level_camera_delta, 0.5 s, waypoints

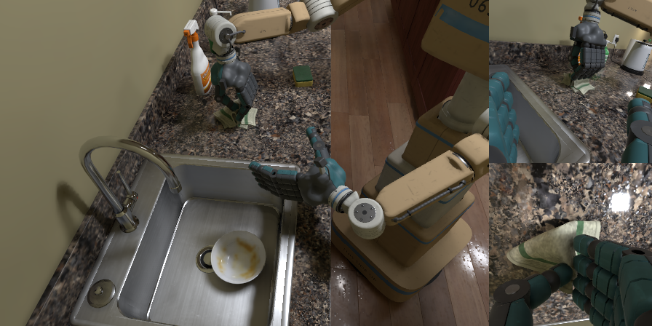R -80 715 844, 9 99 -5, 97 -10 -24, 0, tips 0 -11 176, 43 14 182, 14 14 182, -14 14 182, -43 14 182. L 63 661 567, -57 11 81, 78 -23 58, 156, tips 0 97 180, 43 -93 183, 14 -93 183, -14 -93 183, -43 -93 183. Camera 1650, -6 77 64, 100 8 0

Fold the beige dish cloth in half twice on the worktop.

R511507497503499505500t500510495i500495498m500495498r500495498l500495498 L500500500
